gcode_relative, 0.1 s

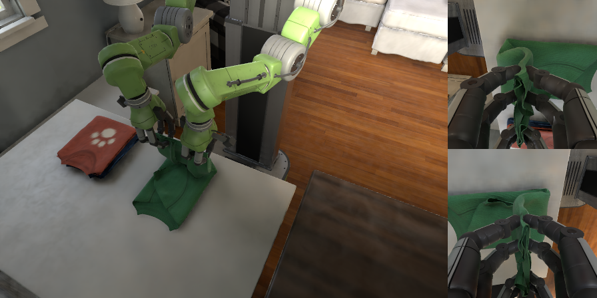R 456 -56 893, -13 14 -98, -99 -3 12, 0, tips 18 -8 144, 18 7 145, -18 9 145, -18 -7 144. L 452 64 892, -12 -15 -98, 99 3 -12, 0, tips 18 8 145, 18 -8 145, -18 -10 146, -18 7 144. Base. Camera 847 356 1490, -57 -31 -76, -48 88 0

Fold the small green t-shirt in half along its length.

T1 G91 G1 X4.0 Y0.2 Z-2.7
T2 G91 G1 X4.8 Y0.4 Z-2.9 A0.0 B0.0 C0.0 S0.0
